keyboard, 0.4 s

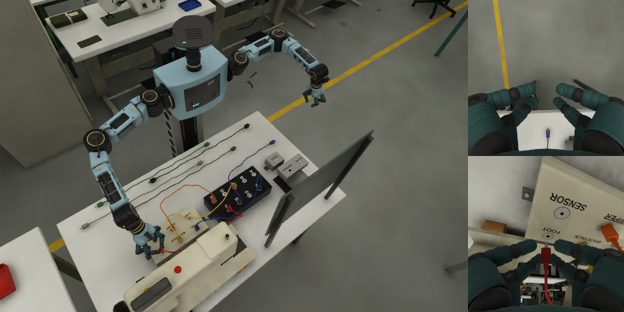R -245 1204 347, 41 87 -27, 54 2 84, 20, tips 19 -19 109, 19 18 108, -19 10 128, -19 -10 128. L 489 1125 1125, 16 98 12, 58 0 -81, 24, tips 19 20 109, 19 -20 109, -19 -20 131, -19 20 131. Base. Camera 1306, 5 83 56, 100 -6 0

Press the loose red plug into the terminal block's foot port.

R> a1 f5 L> x1
